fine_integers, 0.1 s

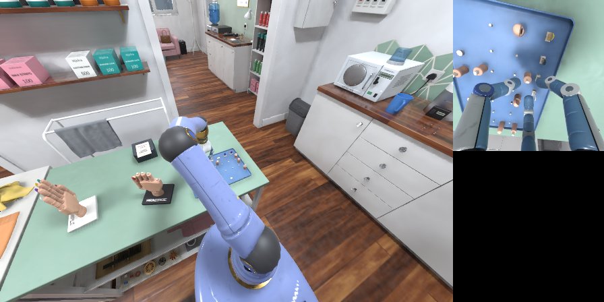R 578 -15 66, 0 0 -100, 94 -34 0, 31, tips 0 -24 146, 21 12 147, -20 12 146. Base. Camera 13 116 731, 62 -30 -72, -43 -90 0
57790,-1494,6638,25686,18074,68,3102,0,-2354,14624,2060,1153,14676,-2003,1208,14629,0,0,0

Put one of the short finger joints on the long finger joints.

57666,-1528,6111,25610,18184,62,3122,0,-2361,14623,2049,1228,14673,-2008,1220,14624,5,1,0
